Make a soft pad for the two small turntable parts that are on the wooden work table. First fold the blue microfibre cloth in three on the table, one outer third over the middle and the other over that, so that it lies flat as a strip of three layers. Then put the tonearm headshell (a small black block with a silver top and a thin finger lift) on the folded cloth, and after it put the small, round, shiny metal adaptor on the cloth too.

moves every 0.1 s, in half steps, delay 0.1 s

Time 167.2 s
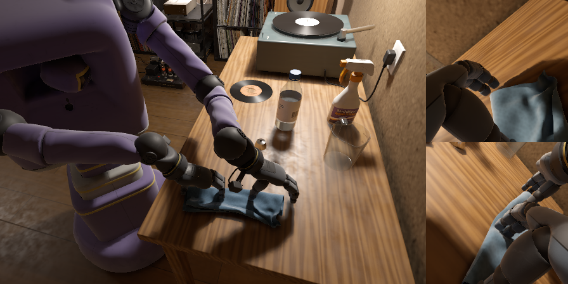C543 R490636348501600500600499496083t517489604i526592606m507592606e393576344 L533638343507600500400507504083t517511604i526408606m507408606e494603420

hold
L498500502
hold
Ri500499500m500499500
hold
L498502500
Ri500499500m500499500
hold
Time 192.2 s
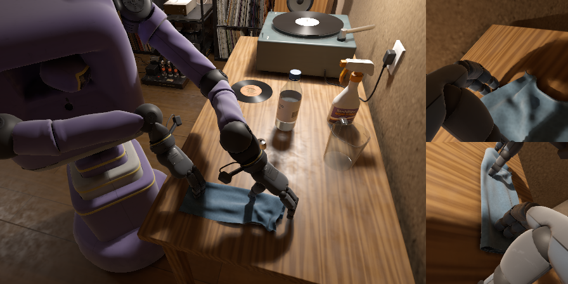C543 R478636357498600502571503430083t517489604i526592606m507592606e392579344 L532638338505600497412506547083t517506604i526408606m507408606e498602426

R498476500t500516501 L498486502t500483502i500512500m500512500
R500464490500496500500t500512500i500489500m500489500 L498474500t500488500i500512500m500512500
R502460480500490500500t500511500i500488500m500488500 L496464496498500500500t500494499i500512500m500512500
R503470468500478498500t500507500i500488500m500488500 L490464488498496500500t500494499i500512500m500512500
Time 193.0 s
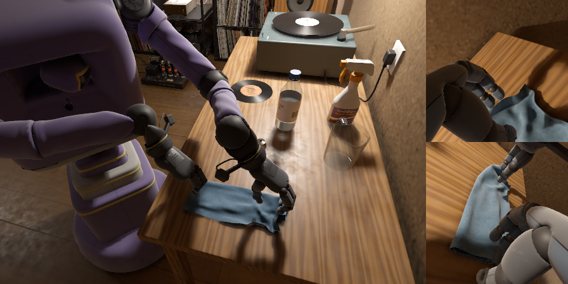C543 R481627346498600501587502450037t517516605i526568606m507568606e388573336 L529630333505600497409506541037t517485606i526433607m507432607e496600418

R507492450500466498500t500499500i500497500m500497500 L481490468500488500500t500494499i500507499m500504499
R505492462498472498500t500506499i500496499m500498499 L486492476500490500500t499504501i500501501m500501501
R504494474498482498500t500497500i500501500m500501500 L488492484500492500500
R502496488500490500500 L492496492
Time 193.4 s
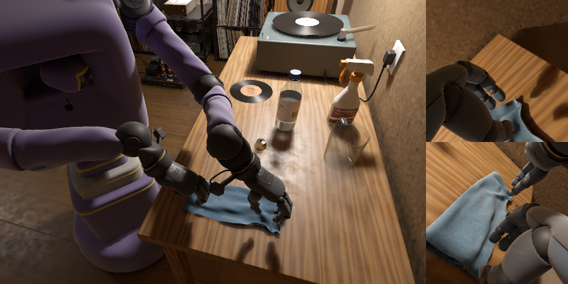C543 R483626337499600500596501471030t517518605i526564606m507564606e387572333 L526629327505600498406506533027t517480605i526437606m507437606e493599410

Rt500496501 L496496498t500502500
hold
hold
R498504502500502498500 L506502498500502500500t500496500i500505500m500505500
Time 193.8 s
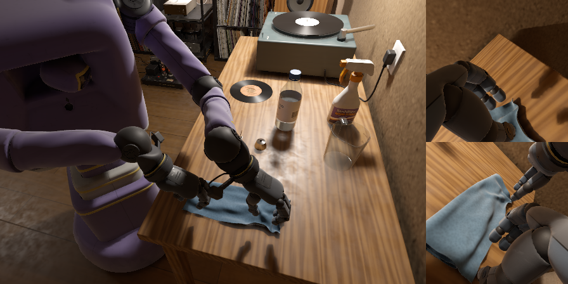C543 R484626336499600500596501473035t517515606i526565606m507565606e387572334 L526629326505600498405506532030t517483606i526437607m507437607e493598410

R502514502 L516510496500504500500t501492499i500506498m500503499
R504522502498500498500 L520516496500504500500t500496500i500504500m500504500
R504524502 L520520496500504500500t501492498i500506498m500504499
R502524502 L514524496t500501500i500500501m500499500
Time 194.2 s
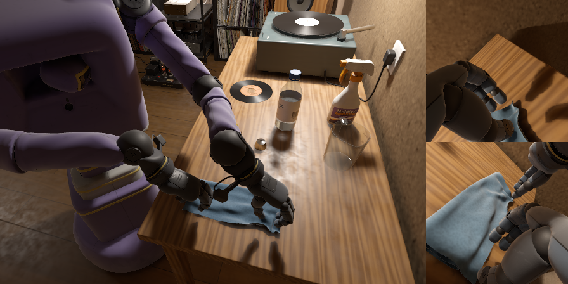C543 R485630336500600500596500473035t517515606i526565606m507565606e388574336 L530632325505600498406506534020t517477605i526441606m507441606e493598409

R498524502 L508526498i500499500m500499500
R496518502 L502522500500500500500
R496510502 L498512502
hold
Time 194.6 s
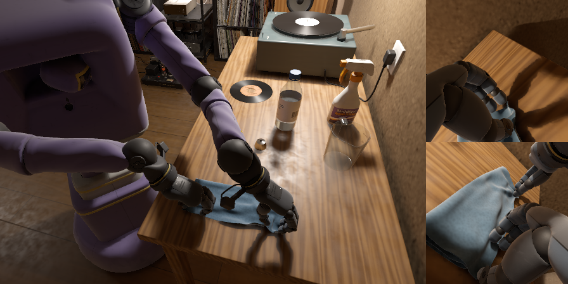C543 R485635336500600500596500473035t517515606i526565606m507565606e389576338 L532637324505600498407505535021t517478605i526441606m507441606e492598409

L498498502
hold
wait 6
R498498502
R498502502 L498498500
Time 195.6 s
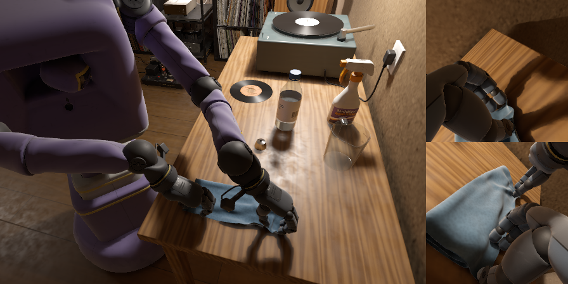C543 R485635336500600500596500473035t517515606i526565606m507565606e389576338 L532638324505600498407505535021t517478605i526441606m507441606e492598409

R496504502 L498502500
R496502500 L496502502
R496504500 L496504502
L498506502
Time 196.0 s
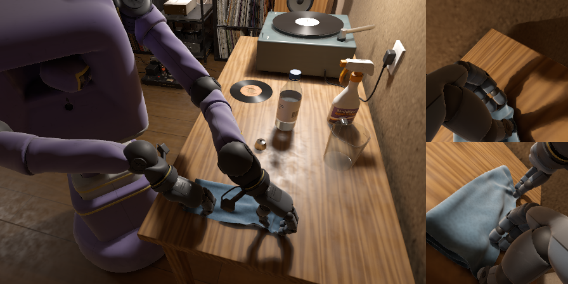C543 R485636336500600500596500473035t517515606i526565606m507565606e389576339 L532638324505600498407505535021t517478605i526441606m507441606e492599409

Lt500501501
Rm500500501
L498506502
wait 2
R498504500t500506500i500495500m500495500 L496506502502500504500t500495500i500505500m500505500
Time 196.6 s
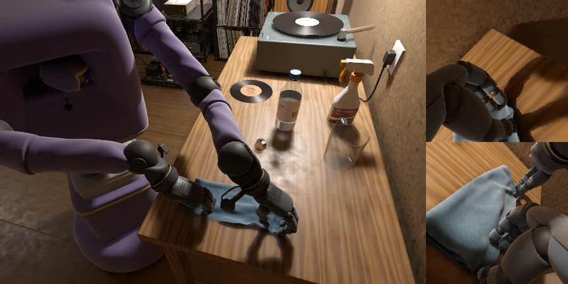C543 R485636336500600500596500473035t517515606i526565606m507565606e389576339 L532638324505600498407505535021t516478606i526441606m507441606e492598408

R502504498 L496506504504500506500
R504504498i500495500m500495500 L494506504502500504500t500495500i500505500m500505500
R504504498t500505500i500495500m500495500 Lt501495500i500505500m500505500
R506504498t500505500i500495500m500495500 L496506504t501495500i500505500m500505500
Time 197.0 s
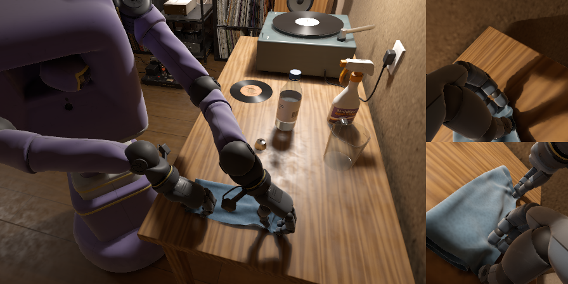C543 R486636336500600500596500473027t517518606i526560606m507560606e391576341 L531638324502600499407502536012t516474606i526446606m507446606e492598408

R506504498t500506499i500496500m500496500 L496506504t501494500i500505500m500505500
R504504500t500506499i500496500m500496500 L496506504t501494500i500505500m500505500
R504504500t500506499i500496500m500496500 L496506504t501493499i500505500m500505500
R506502498i500496500m500496500 L496506504t501492499i500505500m500505500
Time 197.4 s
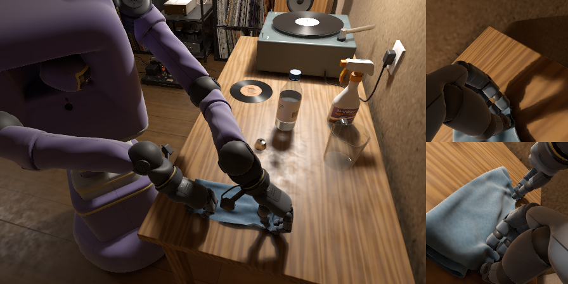C543 R488636335500600500596500473017t516522605i526554606m507554606e393576343 L530638324502600499407502536003t516471606i526452607m507452607e492598408

R504502498t501504500i500496500m500496500 Lt501492499i500505500m500505500
R502502500i500496501m500496501 L498506504i500505500m500505500
Rt500504501i500496501m500496501 Lt501492498i500504498m500503499
Rt500504500i500496500m500496500 Lt502479492i500512493m500508496
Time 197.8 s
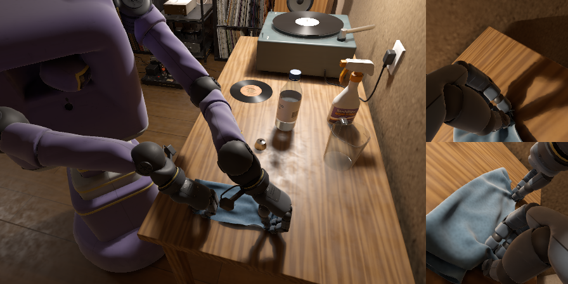C543 R490636335500600500596500473008t517526605i526549606m507549606e394576345 L530638324502600499407502536000t516469607i526455608m507455608e492598408

Rt500505500i500495500m500495500 Lt504469485i500519488m500511493
Rt500506500i500495500m500495500 Lt504466483i500521487m500513493
Rt500506500i500495500m500495500
Rt500506500i500495500m500495500 Lm500512494
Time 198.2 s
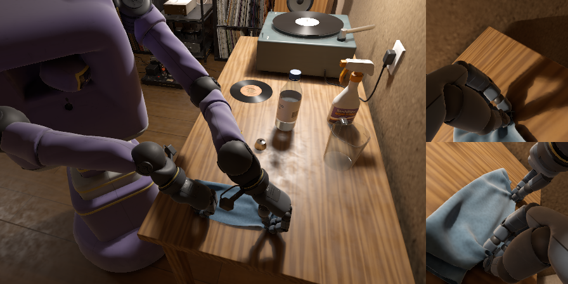C543 R490636335501600500596499473000t516529606i526544607m507544607e394576345 L530638325502600499407502536000t516468606i526456607m507456607e492598408

Rt501507498i500496498m500497499
Rt502520493i500488493m500492496
Rt504530486i500481488m500488493
Rt504533484i500479486m500487493
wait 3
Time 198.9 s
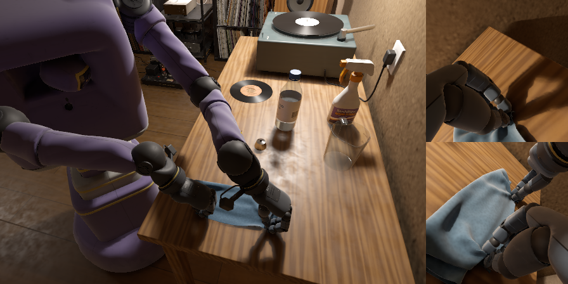C543 R490636335501600500596499473000t516532606i526543607m507543607e394576345 L530638325502600499407502536000t516468607i526456607m507456607e492598408

hold
R494496502498502500500 L500498506500500502500
R496486506496502502500 L500490510498500502500
R498472510492500502500 L500476514492500502500
R500462516490500502500 L500462516488500502500
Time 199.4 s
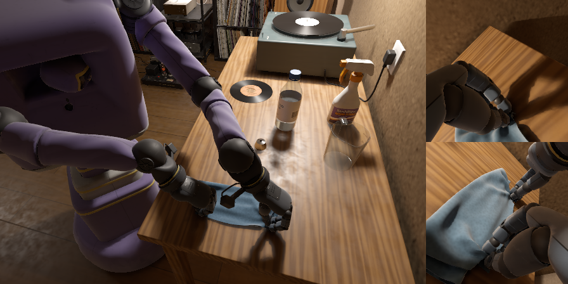C543 R490633336500600496596499472000t516532606i526543607m507543607e394574344 L531636326500600496407502536000t516467606i526457607m507457607e493599411

R498464516488500502500 L500462516488500502500
R498470514490500502500 L502470514490500502500
R498482508 L500482508t504473485
Ri500480487
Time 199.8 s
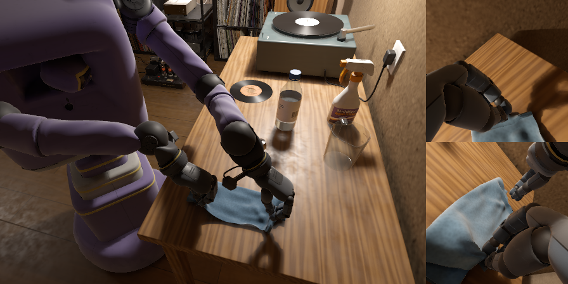C543 R490627338498599490596499472000t515532606i526542607m507542607e395570344 L531631328499599489406503535000t517462605i526459606m507459606e495600416

R496498502500500500500
Lt501495498i500501499m500499500
hold
Lt501493497i500503498m500500499
Lt502484493i500509494m500505497
